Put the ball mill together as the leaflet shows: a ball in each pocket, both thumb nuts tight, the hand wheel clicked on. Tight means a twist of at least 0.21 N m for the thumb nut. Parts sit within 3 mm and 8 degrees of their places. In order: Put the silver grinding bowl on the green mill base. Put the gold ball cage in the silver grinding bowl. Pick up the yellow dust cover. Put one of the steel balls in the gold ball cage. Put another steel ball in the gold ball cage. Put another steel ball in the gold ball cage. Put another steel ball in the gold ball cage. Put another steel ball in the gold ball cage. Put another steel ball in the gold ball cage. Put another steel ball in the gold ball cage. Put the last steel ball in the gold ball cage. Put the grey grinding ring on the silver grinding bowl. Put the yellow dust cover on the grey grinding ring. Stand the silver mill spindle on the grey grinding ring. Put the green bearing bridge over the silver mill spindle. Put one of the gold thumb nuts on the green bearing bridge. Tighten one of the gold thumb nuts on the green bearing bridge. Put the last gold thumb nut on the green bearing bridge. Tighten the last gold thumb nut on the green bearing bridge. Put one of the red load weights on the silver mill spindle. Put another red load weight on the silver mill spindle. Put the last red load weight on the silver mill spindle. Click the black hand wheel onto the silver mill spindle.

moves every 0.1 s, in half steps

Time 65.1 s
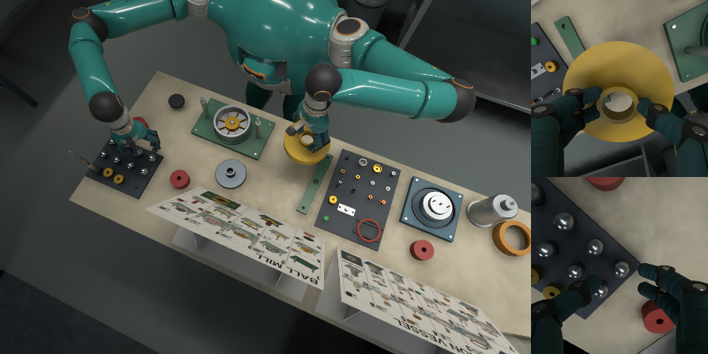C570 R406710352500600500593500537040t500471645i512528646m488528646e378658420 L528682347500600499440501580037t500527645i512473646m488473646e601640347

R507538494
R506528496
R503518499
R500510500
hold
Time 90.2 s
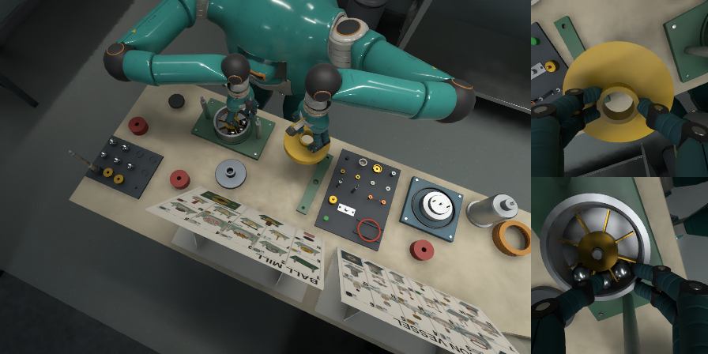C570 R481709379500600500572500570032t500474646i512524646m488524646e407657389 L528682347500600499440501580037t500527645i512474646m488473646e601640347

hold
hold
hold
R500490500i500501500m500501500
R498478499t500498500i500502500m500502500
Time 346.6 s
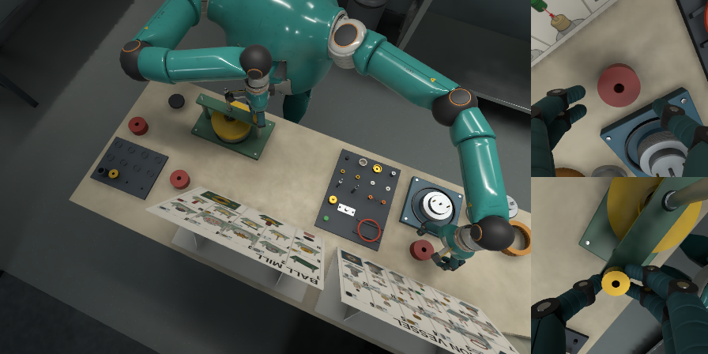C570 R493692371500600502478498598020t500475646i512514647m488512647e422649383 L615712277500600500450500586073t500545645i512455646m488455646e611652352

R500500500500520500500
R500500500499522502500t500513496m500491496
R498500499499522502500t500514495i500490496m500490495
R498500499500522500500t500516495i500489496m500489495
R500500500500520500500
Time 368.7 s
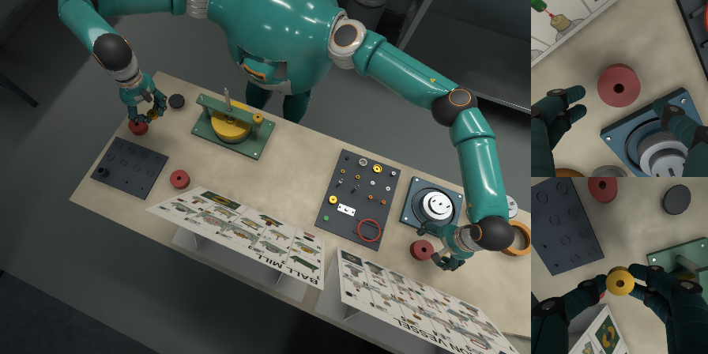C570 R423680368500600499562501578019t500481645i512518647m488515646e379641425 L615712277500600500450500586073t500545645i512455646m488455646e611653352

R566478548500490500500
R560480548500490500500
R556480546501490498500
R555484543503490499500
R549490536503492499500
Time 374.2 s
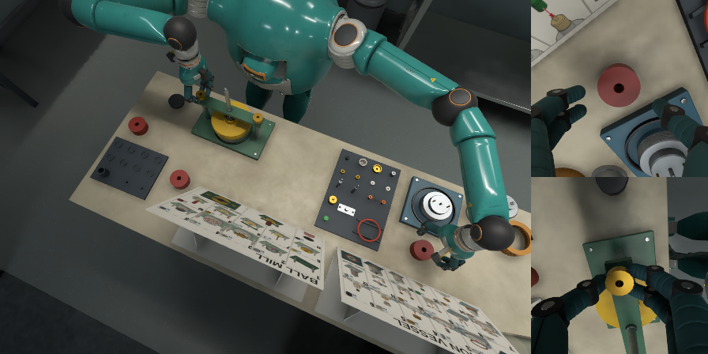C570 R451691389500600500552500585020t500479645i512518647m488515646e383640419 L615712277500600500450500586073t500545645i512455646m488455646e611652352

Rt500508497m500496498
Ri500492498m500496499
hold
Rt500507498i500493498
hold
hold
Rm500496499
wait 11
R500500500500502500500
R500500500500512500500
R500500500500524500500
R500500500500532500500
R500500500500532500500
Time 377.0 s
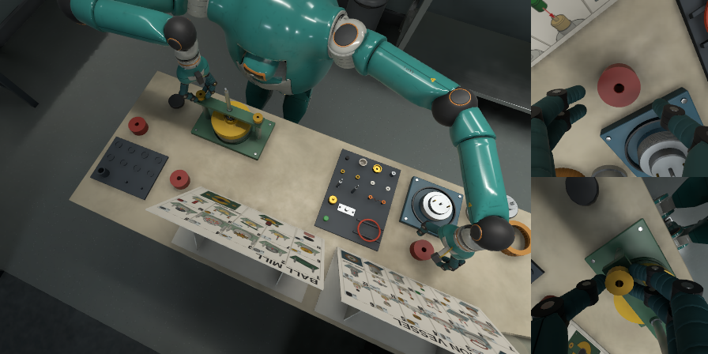C570 R451691389500600500584500555021t500479646i512518647m488516646e383639419 L615712277500600500450500586073t500545645i512455646m488455646e611652352

R502500501500532500500
R500500500498532499500
R500502500498530499500
R500502500500530500500
R500500500500530500500
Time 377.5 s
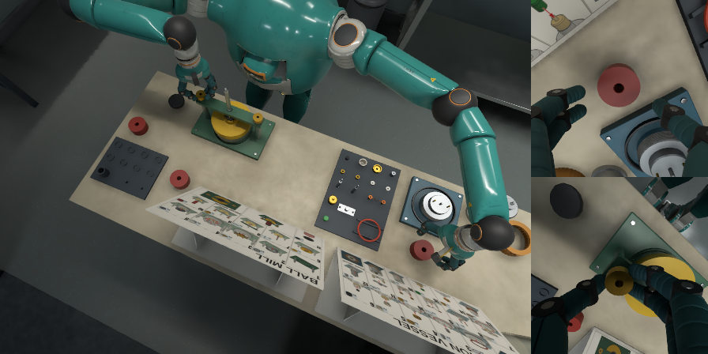C570 R451691389500600499596500528021t500479646i512517647m488516646e383637420 L615712277500600500450500586073t500545645i512455646m488455646e611652352

R500500500500528500500
R500502500500516500500
R502502501500506500500
hold
hold
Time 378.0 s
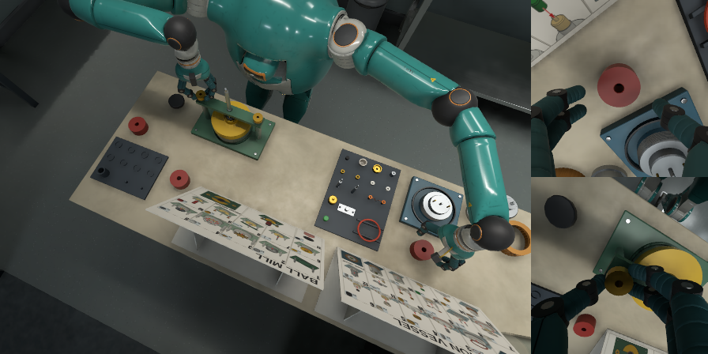C570 R451691389500600499599500515021t500479646i512517647m488516646e383637420 L615712277500600500450500586073t500545645i512455646m488455646e611652352

R500500500t500505498i500496499m500498499
Rt500502500i500499500m500499500
Rt500499500i500501500m500501500
Rt500498500i500502500m500502500
Rt500497500i500504500m500504500
Rt500497500
Ri500503500m500504500
Rt500501500m500504500
hold
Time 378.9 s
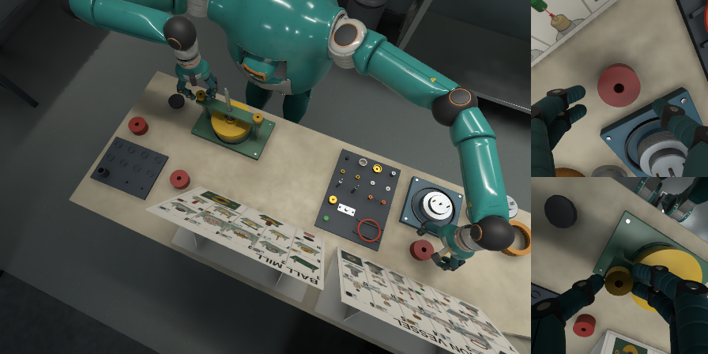C570 R451691389500600499599500515030t500474646i512522647m488521646e383637420 L615712277500600500450500586073t500545645i512455646m488455646e611652352

hold
hold
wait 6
R500500500500494500500
R500500500500472500500
R500500500500450500500
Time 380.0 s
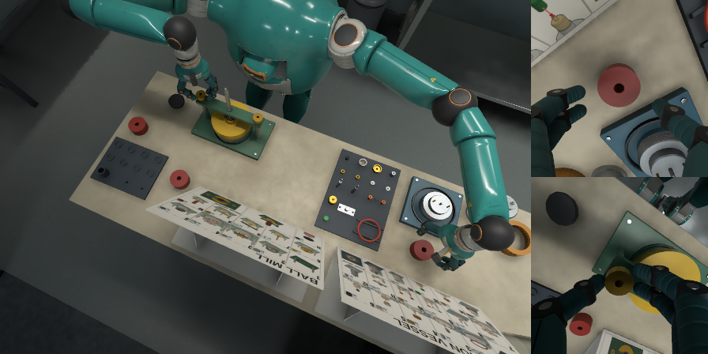C570 R451691389500600499598500519029t500476646i512522647m488523647e383637420 L615712277500600500450500586073t500545645i512455646m488455646e611652352

R500500500500440500500
R500500500500438500500
R500500500500438500500
R499500502500438500500
R499500502500438500500
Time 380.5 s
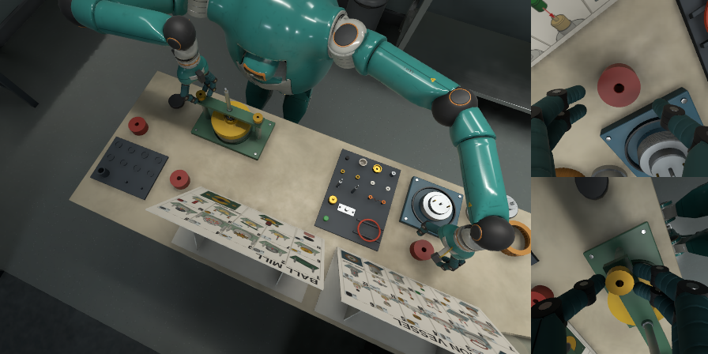C570 R450691389501600499569500573029t500476646i512522647m488523647e382641419 L615712277500600500450500586073t500545645i512455646m488455646e611652352

R500500500500438500500
R500500500499438502500
R500500500499438502500
R500500500500438500500
R500500500500438500500
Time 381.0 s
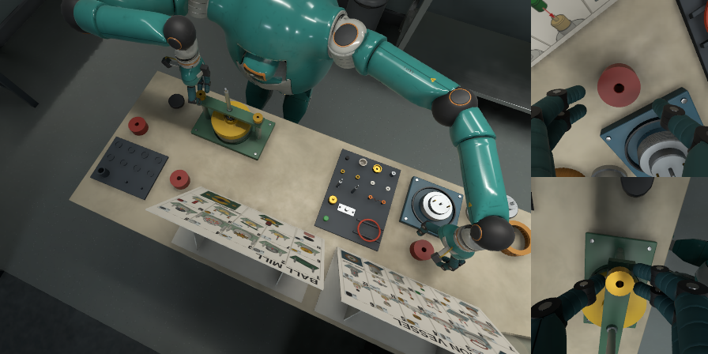C570 R450691389501600499517501598029t500476646i512522647m488523647e382645417 L615712277500600500450500586073t500545645i512455646m488455646e611652352

R500500500500438500500
R500500500500438500500
R500502500500438500500
R500500500500438500500
R502500501500438500500
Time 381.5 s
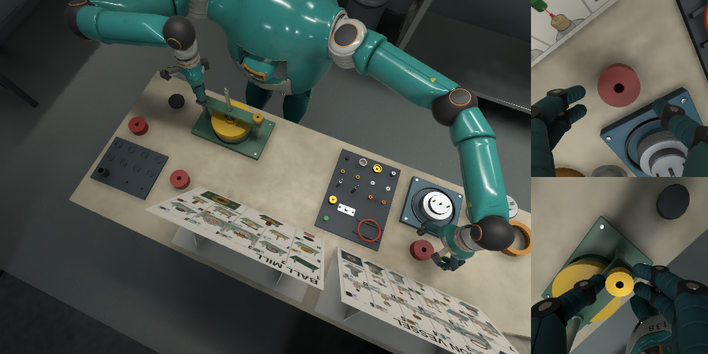C570 R450691389501600500466501594029t500476646i512522647m488523647e382649416 L615712277500600500450500586073t500545645i512455646m488455646e611652352

R502500501499438502500
R500502500499438502500
R500500500500438500500
R498500499502438501500
R498500499502438501500
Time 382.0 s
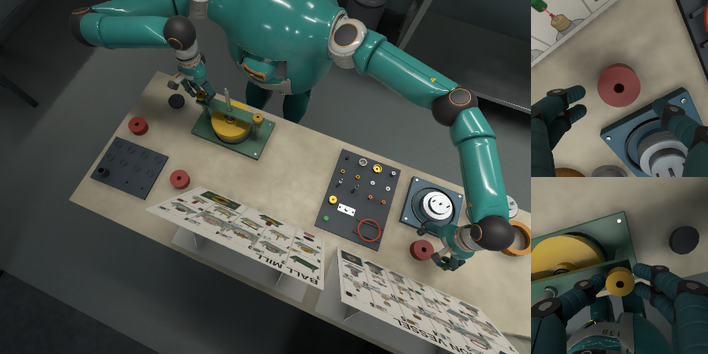C570 R450691389501600500420500560029t500476646i512522647m488523647e383653413 L615712277500600500450500586073t500545645i512455646m488455646e611652352

R500500500500438500500
R500500500500438500500
R500500500500438500500
R501500498500438500500
R501500498500444500500
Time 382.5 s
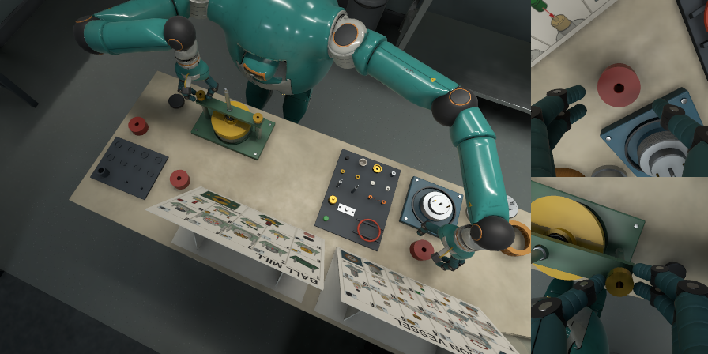C570 R450691388500600501400500500029t500476646i512522647m488523647e384657411 L615712277500600500450500586073t500545645i512455646m488455646e611652352

R500500500500466500500
hold
hold
hold
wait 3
Rt500506500i500494500m500495500
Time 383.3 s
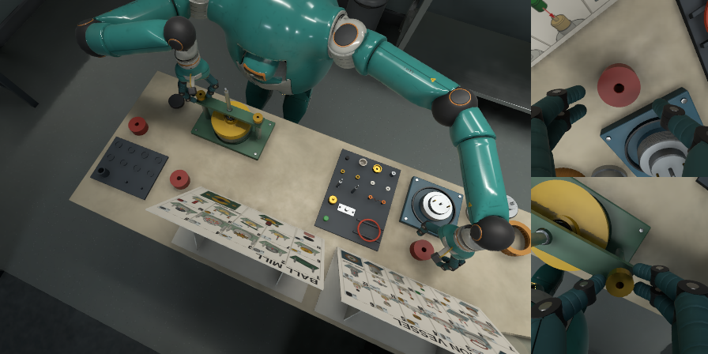C570 R450691388500600501401500485029t500476646i512522647m488523647e384659411 L615712277500600500450500586073t500545645i512455646m488455646e611652352

hold
Rt500503499i500494499m500495500
Rt500500499i500498499m500495500
Rt500504499i500497499m500499500
Rt500508498i500495499m500497499
Rt500511497i500493498m500496498
Rt500508498i500495499m500497499
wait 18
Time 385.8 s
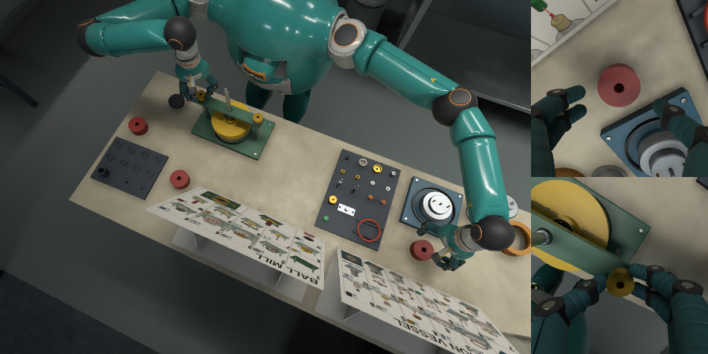C570 R450691388500600501401500485022t500479646i512518647m488518647e384659411 L615712277500600500450500586073t500545645i512455646m488455646e611652352

R500500500500508500500
R500500500500536500500
R500500500500566500500
R500500500500578500500
R500500500500580500500
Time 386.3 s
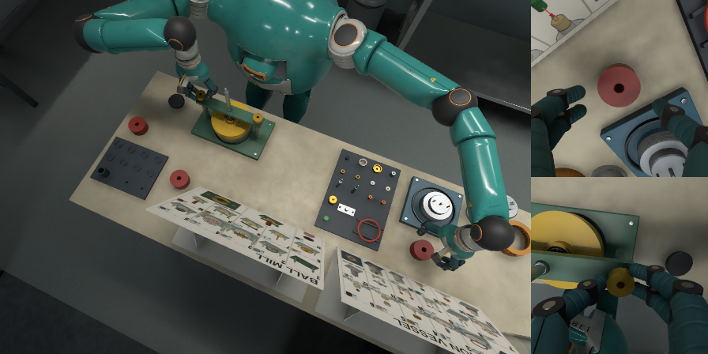C570 R450691388500600501403500525022t500480646i512518647m488518647e383656412 L615712277500600500450500586073t500545645i512455646m488455646e611652352

R500500500500580500500
R500500500500580500500
R500500500500580500500i500494498
R500500500500580500500
R500500500498580499500m500496499
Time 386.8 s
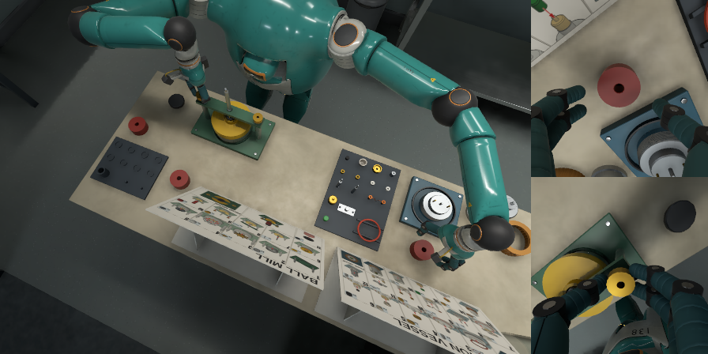C570 R450691389500600500453500588022t500480646i512518647m488518647e383652414 L615712277500600500450500586073t500545645i512455646m488455646e611652352

R500500500498580499500
R500500500500580500500t500508497m500496498
R500500500500580500500
R500500500500580500500
R500500500500580500500
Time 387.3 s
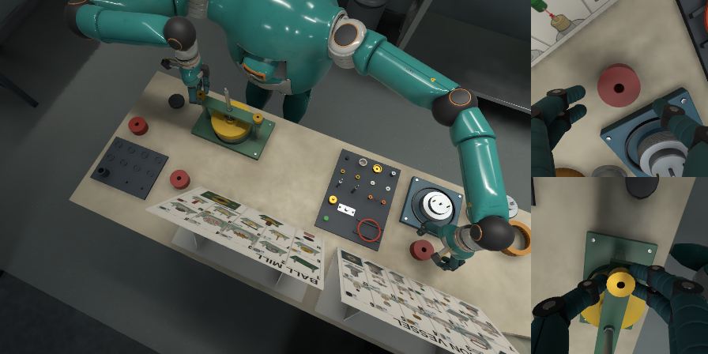C570 R450691389500600499525501597021t500480646i512519647m488518646e382648416 L615712277500600500450500586073t500545645i512455646m488455646e611652352

R500500500501580498500i500493498m500495499
R500500500498582499500
R500500500500582500500
R500500500500580500500
R500500500500580500500
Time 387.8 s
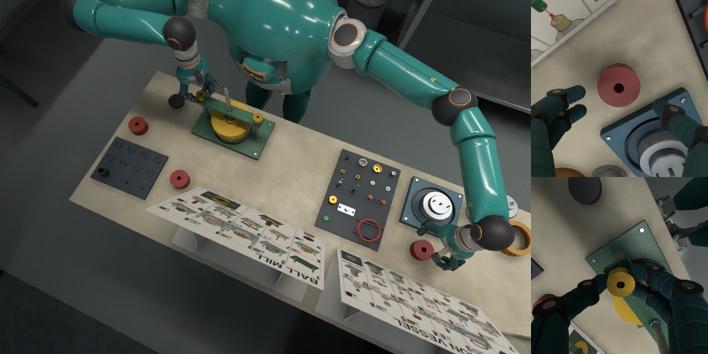C570 R450691389500600499580500560021t500480646i512518647m488518646e382644418 L615712277500600500450500586073t500545645i512455646m488455646e611652352

R502500501498580499500
R502500501500572500500
R500500500500544500500
hold
hold
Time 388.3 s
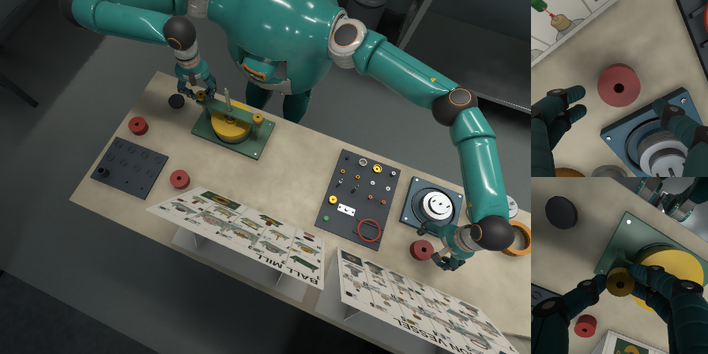C570 R451691389500600499599500514024t500478646i512519647m488519647e382642419 L615712277500600500450500586073t500545645i512455646m488455646e611652352

R500500500500500500500m500496499
Rt500504499i500497499m500498499
Rt500499500i500501500m500501500
Rt500498500i500502500m500502500
Rt500497500i500503500m500503500
Rt500497500i500503500m500503500
hold
Rt500499500i500502500m500502500
hold
Rt500501499
Ri500500499
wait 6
R500500500500494500500
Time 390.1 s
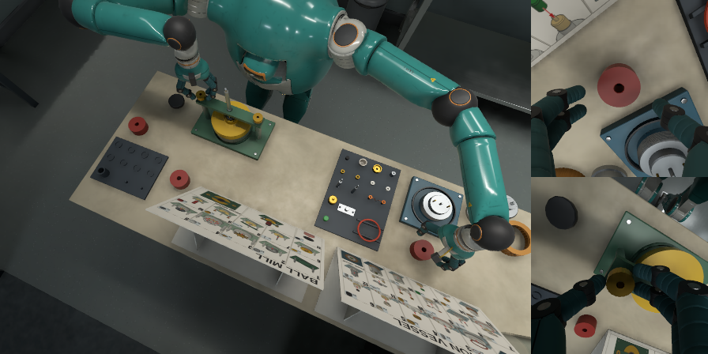C570 R451691389500600499599500515029t500476645i512523646m488523647e382642419 L615712277500600500450500586073t500545645i512455646m488455646e611652352

R500500500500472500500
R500500500500450500500
R500500500500440500500
R501500498500438500500
R501500498500438500500
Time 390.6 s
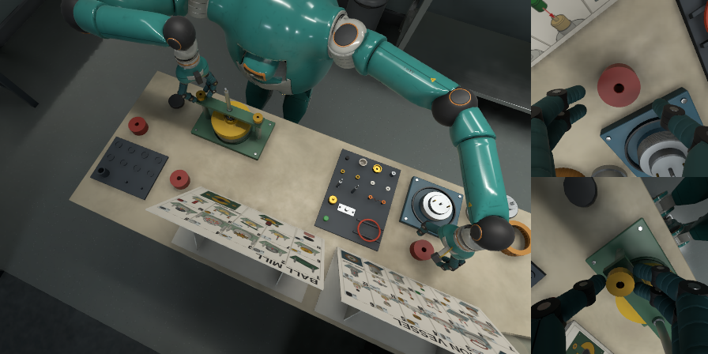C570 R450691389500600499584500554029t500476645i512523646m488523647e382644418 L615712277500600500450500586073t500545645i512455646m488455646e611652352

R500500500500438500500
R500500500500438500500
R502500501500438500500
R502500501499438502500
R500500500499438502500
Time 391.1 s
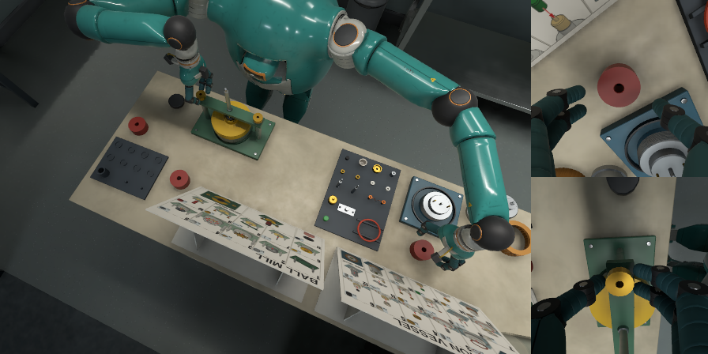C570 R450691389500600499535501594029t500476645i512523646m488523647e382648416 L615712277500600500450500586073t500545645i512455646m488455646e611652352

R500502500500438500500
R500500500500438500500
R499500502500438500500
R500500500500438500500
R500500500502438501500
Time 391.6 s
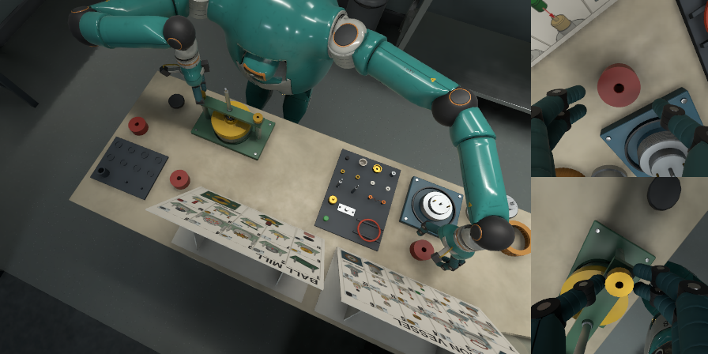C570 R450691389501600500478501597029t500476645i512523646m488523647e382652414 L615712277500600500450500586073t500545645i512455646m488455646e611652352

R500500500500438500500
R500500500500438500500
R500500500500438500500
R501500498500438500500
R501500498500438500500
